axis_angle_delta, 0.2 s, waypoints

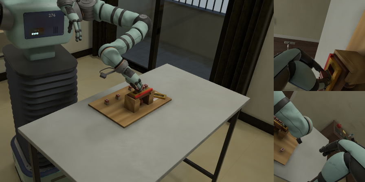R 339 50 1092, 0 0 -100, 100 0 0, 81, tips 13 -10 103, 18 89 104, 3 89 105. L 546 256 884, -6 51 -86, -96 -26 -9, 5, tips 12 -27 104, 14 -51 105, 6 -38 53. Camera 1392 -398 1489, -69 53 -50, 57 82 9

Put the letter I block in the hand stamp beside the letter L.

right position: 0.0 0.0 0.0; rotation: 0.75 -0.66 -0.03 0.1
left position: 0.0 0.0 -0.1; rotation: 0.37 0.90 0.24 0.2; gripper: 0.0; thumb: 0.2 -0.7 -0.2; index: 0.0 0.6 -0.2; middle: 0.0 0.0 0.1
